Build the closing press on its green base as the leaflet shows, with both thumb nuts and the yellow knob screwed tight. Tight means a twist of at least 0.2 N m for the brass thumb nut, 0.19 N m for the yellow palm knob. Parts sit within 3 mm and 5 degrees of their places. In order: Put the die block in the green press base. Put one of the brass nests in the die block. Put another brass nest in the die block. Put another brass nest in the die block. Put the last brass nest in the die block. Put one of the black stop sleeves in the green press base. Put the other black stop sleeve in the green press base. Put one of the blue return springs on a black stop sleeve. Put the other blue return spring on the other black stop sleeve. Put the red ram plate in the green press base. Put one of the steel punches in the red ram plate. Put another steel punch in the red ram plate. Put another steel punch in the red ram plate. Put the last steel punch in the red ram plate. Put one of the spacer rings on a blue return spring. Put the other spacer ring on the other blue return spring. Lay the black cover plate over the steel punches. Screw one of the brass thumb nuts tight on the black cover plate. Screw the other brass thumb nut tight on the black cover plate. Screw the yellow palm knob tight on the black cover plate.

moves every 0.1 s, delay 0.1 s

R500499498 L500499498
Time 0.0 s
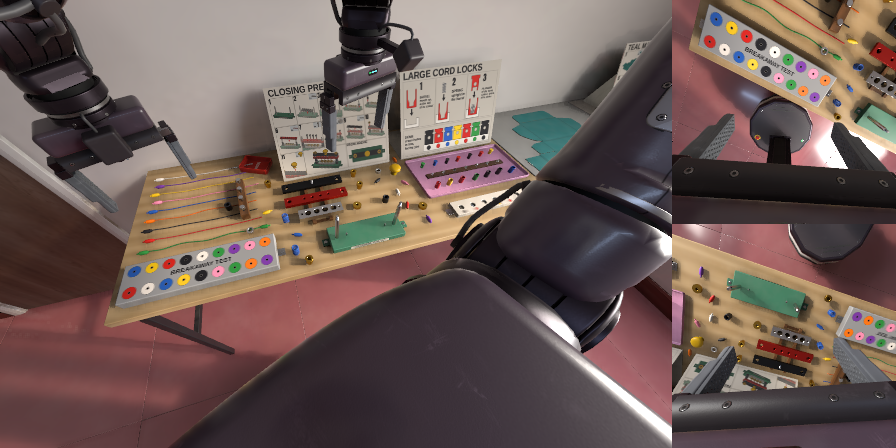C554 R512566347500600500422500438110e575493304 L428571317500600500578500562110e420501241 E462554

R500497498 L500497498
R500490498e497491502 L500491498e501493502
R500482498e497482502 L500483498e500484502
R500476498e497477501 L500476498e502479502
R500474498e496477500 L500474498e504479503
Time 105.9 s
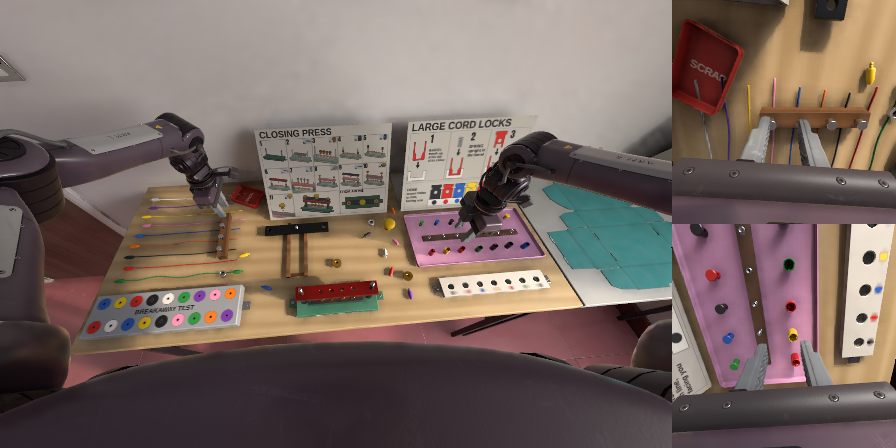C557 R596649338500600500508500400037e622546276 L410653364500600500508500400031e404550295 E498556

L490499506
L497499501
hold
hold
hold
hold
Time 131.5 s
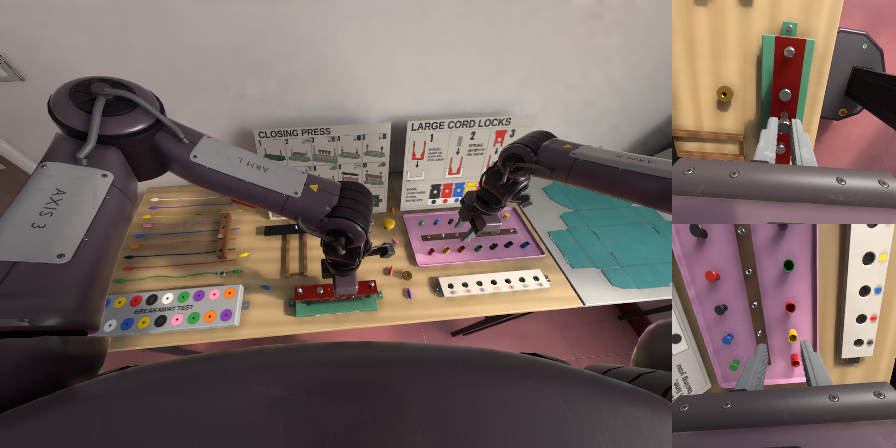C557 R595649338500600500508500400037e621546277 L506642297500600500508500400014e440542307 E498556

L498500499
hold
hold
L499500499
L498501500
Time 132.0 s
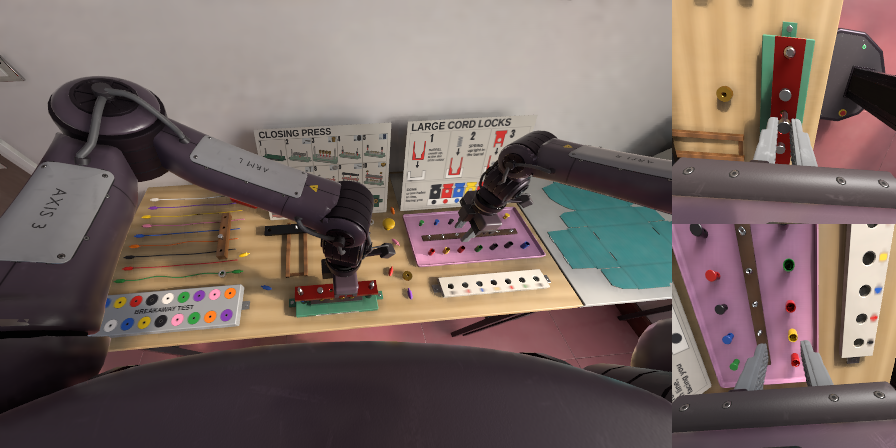C557 R595649338500600500508500400037e621546277 L506642297500600500508500400014e440543307 E498556

L498503500
L498504499
L499504499
L500504499
L499505499
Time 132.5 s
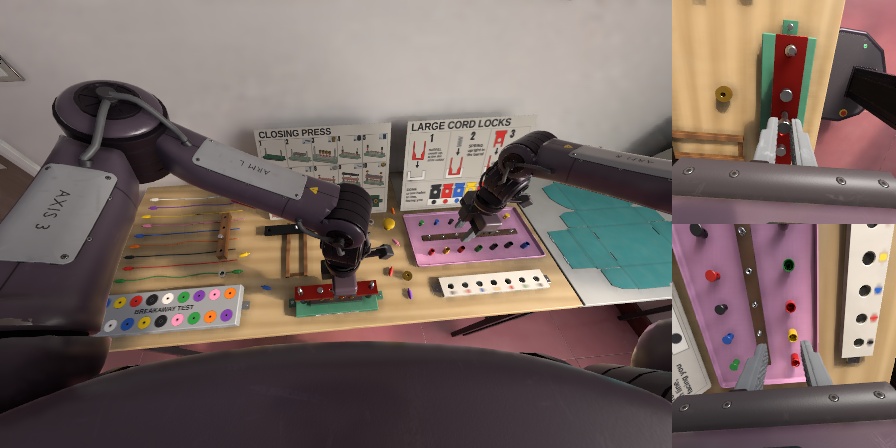C557 R595649338500600500508500400037e621546277 L506644297500600500508500400014e440544307 E498556

L499505499
L499504499
L499504498
L499505499
L499505499
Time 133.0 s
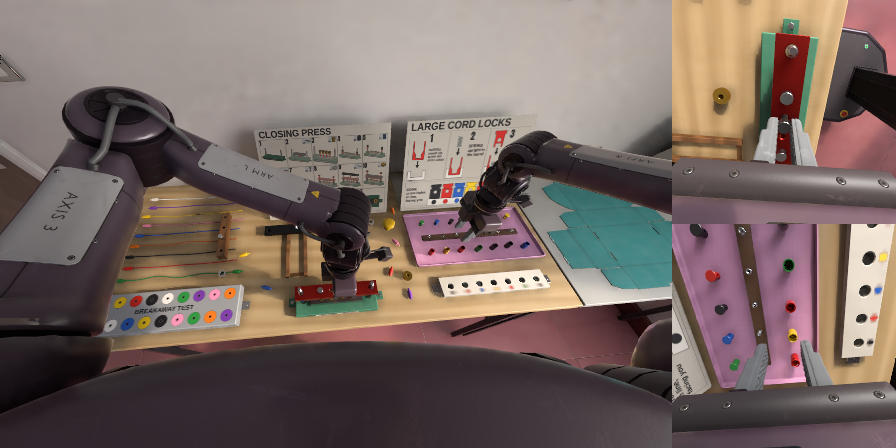C557 R595649338500600500508500400037e621546277 L506647297500600500508500400014e440545308 E498556

L499504499
L499504499
L499505499
L499505499
L499504499
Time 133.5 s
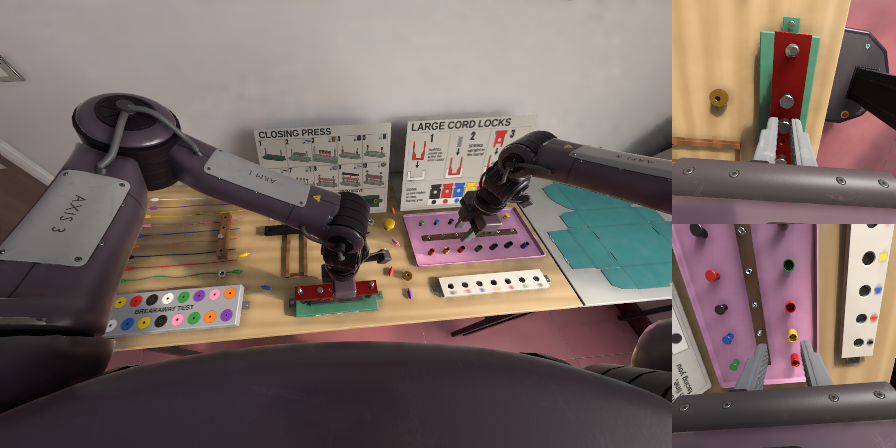C557 R595649338500600500508500400037e621546277 L506650297500600500508500400014e441547308 E498556

L500502499
L500501499500500500514
hold
hold
hold
